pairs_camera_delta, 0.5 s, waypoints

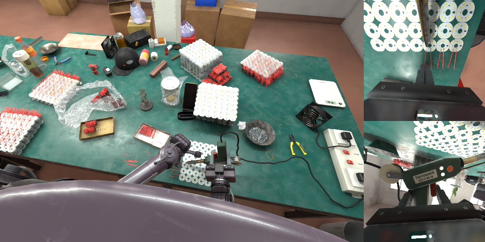R 167 141 707, 17 -70 70, -95 8 30, 54. L -37 190 815, -15 48 86, -29 81 -50, 0. Base. Head 12 58. Camera 1566, 0 -53 -85

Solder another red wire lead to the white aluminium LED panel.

R: position x=-7 y=+1 z=+3 rotation rx=-0.1 ry=-0.5 rz=+0.2 grip=-10 | L: position x=+0 y=+7 z=+2 rotation rx=+0.1 ry=+0.3 rz=+0.2 grip=-1 | base forward=+0 left=+0 turn_left=+0.0 | head pan=-0.1 tilt=+0.0
